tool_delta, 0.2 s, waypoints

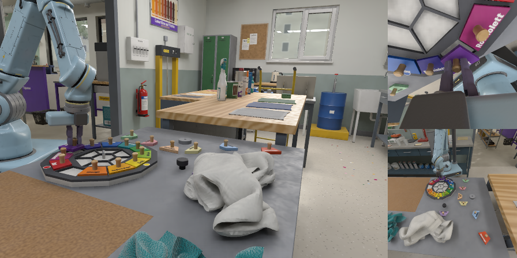R -346 213 720, -11 99 5, -77 -6 -64, 14. Base. Camera 268, 1 23 97, 100 -3 0

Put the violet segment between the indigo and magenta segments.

R500501503500500500496 B500500500
